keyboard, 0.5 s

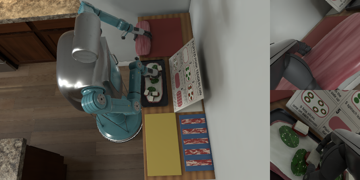R -11 1474 708, 0 100 0, 100 0 -5, 20, tips 17 22 107, 17 71 108, 7 43 75. L -74 1505 1064, 28 96 -3, -96 28 5, 96, tips 16 21 118, 22 -111 121, 2 -107 122. Base. Camera 2367, -9 92 38, 100 9 0

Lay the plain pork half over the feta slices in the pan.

R> x16 thumb 0 2 -1 index 1 -5 -2 middle 0 0 -3
